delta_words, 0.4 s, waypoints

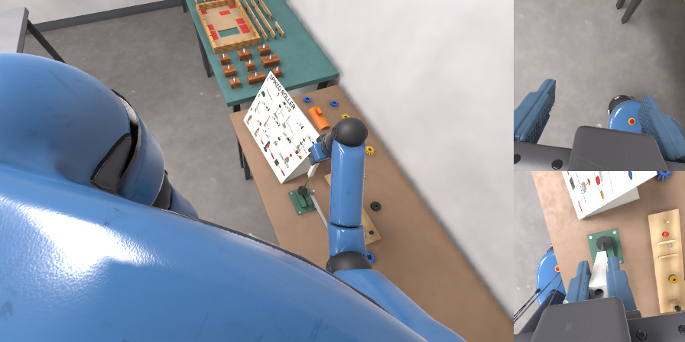R 198 647 371, -8 97 24, 95 0 31, 19. L -365 691 333, 8 91 41, 98 0 -19, 94. Base. Camera 1747, 0 89 45, 100 0 0

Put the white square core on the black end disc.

R down 9 tipaway 1 close 7 L down 1 tipnear 1 B500500500
